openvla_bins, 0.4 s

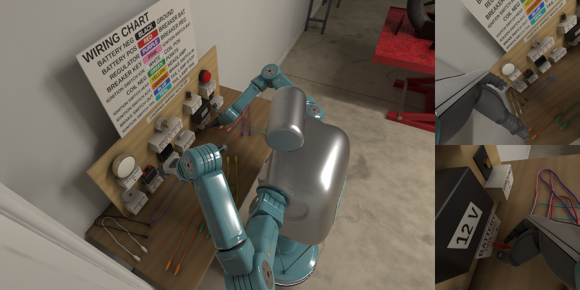R -44 -106 1458, -76 43 49, 44 -22 87, 11, tips 15 28 124, 15 65 125, 7 44 69. L -105 109 748, 6 62 78, 87 35 -35, 96, tips 15 12 123, 21 -106 124, 4 -106 125. Base. Camera 1927, -6 -62 -78

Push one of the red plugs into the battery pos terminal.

131 129 125 128 128 128 32 128 128 128 128 128 128 127 128 128 128 128 128 128 128 128 255 128 128 128 128 128 128 128 128 128 128 128 128
